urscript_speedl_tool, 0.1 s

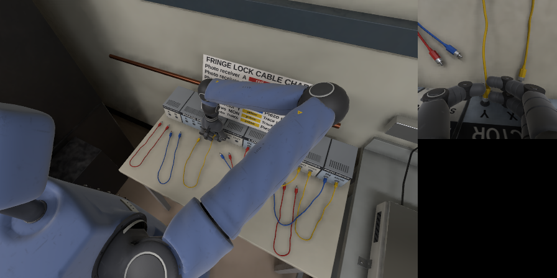R -39 963 627, 0 100 0, -90 0 44, 2, tips 0 -15 158, 15 7 161, -15 12 159. Base. Camera 1001, -6 84 54, 100 7 0

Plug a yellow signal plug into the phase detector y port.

speedl(in_tool([-0.033, 0.002, -0.012, 0.00, 0.00, 0.00]), a=5)
rq_move(255)
set_thumb([0.000, 0.000, 0.000])
set_index([0.000, 0.000, 0.000])
set_middle([0.000, 0.000, 0.000])
set_base([0.000, 0.000, 0.00])
